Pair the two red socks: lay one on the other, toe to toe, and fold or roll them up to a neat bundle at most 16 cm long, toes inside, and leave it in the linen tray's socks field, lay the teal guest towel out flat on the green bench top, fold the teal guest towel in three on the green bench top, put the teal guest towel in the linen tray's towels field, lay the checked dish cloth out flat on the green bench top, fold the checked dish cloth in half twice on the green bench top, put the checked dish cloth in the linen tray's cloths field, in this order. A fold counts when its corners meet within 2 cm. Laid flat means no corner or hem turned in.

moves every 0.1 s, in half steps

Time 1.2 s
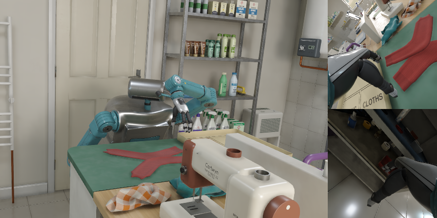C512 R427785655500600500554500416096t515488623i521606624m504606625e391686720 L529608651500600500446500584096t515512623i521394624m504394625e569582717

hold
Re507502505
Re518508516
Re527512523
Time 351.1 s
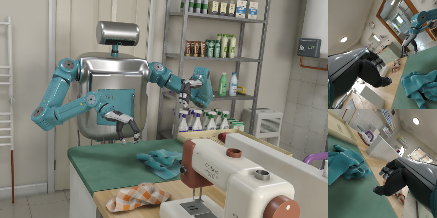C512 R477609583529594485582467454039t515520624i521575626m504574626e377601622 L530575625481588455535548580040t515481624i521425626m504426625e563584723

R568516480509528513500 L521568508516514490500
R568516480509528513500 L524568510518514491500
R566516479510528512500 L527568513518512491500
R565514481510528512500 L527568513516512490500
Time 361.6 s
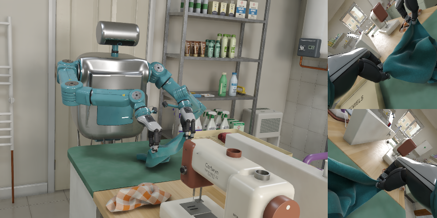C512 R501612575510598486552483417002t513533625i519549625m504552626e410569611 L536612622506599484465517592003t516469626i521449626m503452626e553598713

hold
hold
hold
hold
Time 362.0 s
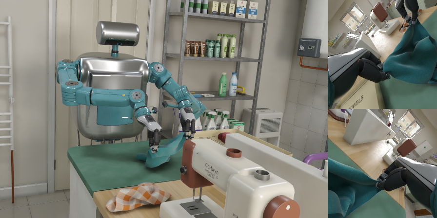C512 R501612575510598486552483417002t513533625i519549625m504552626e410569611 L536612622506599484465517592003t516469626i521449626m503452626e553598713

hold
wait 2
R491482500496496498500 L498480495496504498500
R482464500495494497500 L496462489493506496500
R477454498493494496500 L493454488493506496500
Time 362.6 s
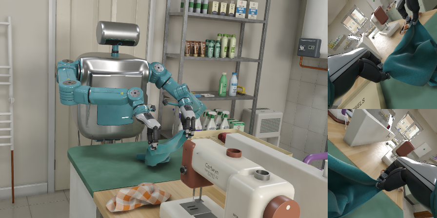C512 R499608575512598484554480418002t513533625i519549625m504552626e407568610 L536608621507598482467520592003t516468626i521449626m503452626e553597712

R478456496495494496500e466478488 L493456488492506498500
R478454496495494496500 L493456488492506498500
R477454498493494496500 L494456486492506498500
R479456498493494496500 L493456488492506498500
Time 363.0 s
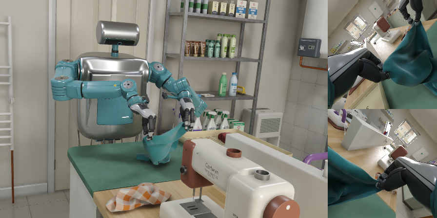C512 R494599574515597480557475422002t513533625i519549625m504552626e399563608 L534598618508597476472525593003t517468626i521449626m503452626e554594709

R480456495495494496500 L492456489492506498500
R481456498495492496500 L494456490493508496500
R479456501493492496500 L495456491493508496500
R479454503493494496500 L495458491492506498500
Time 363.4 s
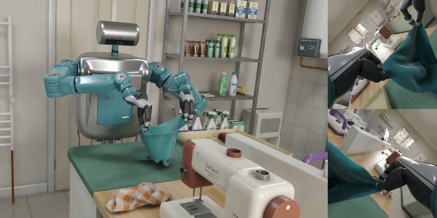C512 R490589574519595476560469426002t513534625i519549625m504552626e393560606 L533589615508595470477531592003t517468626i521449626m503452626e554591705

R479452501494494495500e471476495 L495458491492506498500
R481454502494496495500 L495456491492506498500
R479456503494496495500 L494454490490504497500e504480487
R480458504494496495500 L494454490489504499500
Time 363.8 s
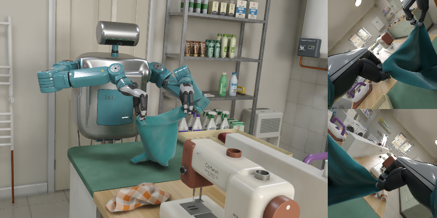C512 R486579574524593472561464430002t513534625i519549625m504552626e387556606 L532579613508593464481537591003t517468626i521449626m503452626e555587702

R479458506495496493500 L495456491489504499500
R481456506495498493500 L498456490490504497500
R482454505494498495500 L501454489490504497500
R484456506494496495500 L501452489492504498500
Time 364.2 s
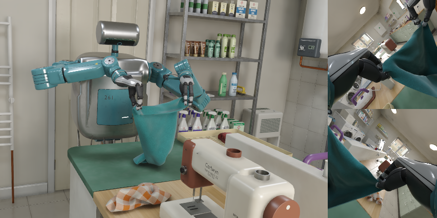C512 R482569575529590469561457433002t513534625i519549625m504552626e382554606 L531569611508590457484543589003t517468626i521449626m503451626e555584699

R485456508494496495500 L498452490491504500500
R483454507492498494500 L497454492489504499500
R483454507493498492500 L499456493490504497500
R483454507495496493500e479480503 L500454491490504497500
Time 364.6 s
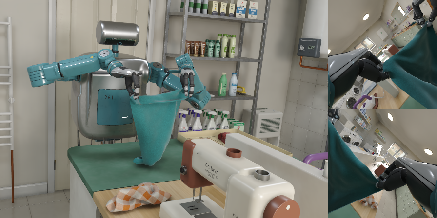C512 R479559577534587465560451437002t513534625i519549625m504552626e377551606 L531559609507587451488549586003t517468626i521448626m503451626e555580696

R486458506494496495500 L498454490490502497500
R491474505 L499472493494502499500
L501490498
hold
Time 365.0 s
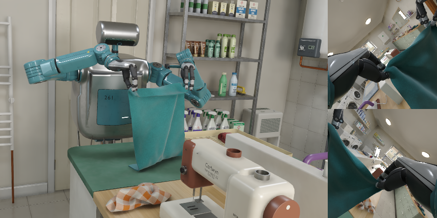C512 R477553578537585463560448439002t513534625i519549625m504552626e375548606 L531553607507585448489553584003t517468626i521448626m503452626e555577694

R500500500
hold
hold
hold
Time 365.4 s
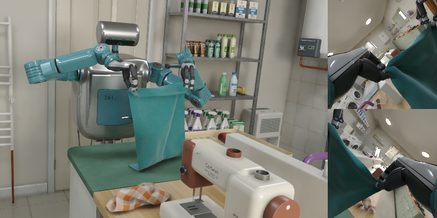C512 R477553578536585463560448439002t513534625i519549625m504552626e375548606 L531553607507585447489553584003t517468626i521448626m503452626e555577694

hold
hold
hold
hold
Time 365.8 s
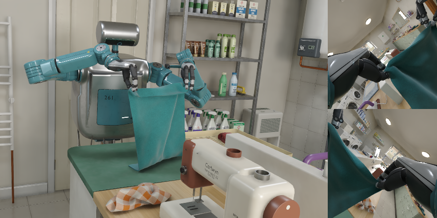C512 R477553578536585463560448439002t513534625i519549625m504552626e375548606 L531553607507585447489553584003t517468626i521448626m503452626e555577694

hold
hold
L500500500
hold
